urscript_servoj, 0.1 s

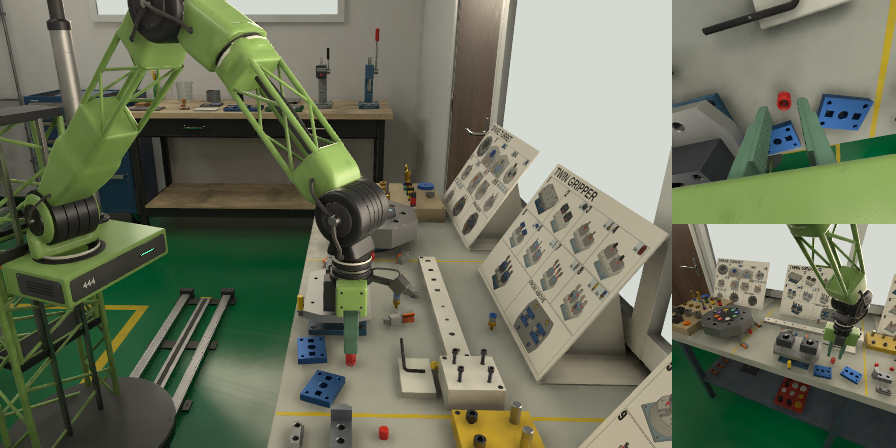R joints 12 43 93 0 43 -32, 901 -176 36, 0 0 -100, 35 -94 0, 32. Torso joints 580. Camera 1154 -875 535, -35 87 -35, 93 37 0
servoj([0.2066, 0.7586, 1.6233, 0.0018, 0.7589, -0.5602])
rq_move(177)
set_torso([0.580])

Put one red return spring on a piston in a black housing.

servoj([0.2066, 0.7682, 1.6283, 0.0018, 0.7443, -0.5603])
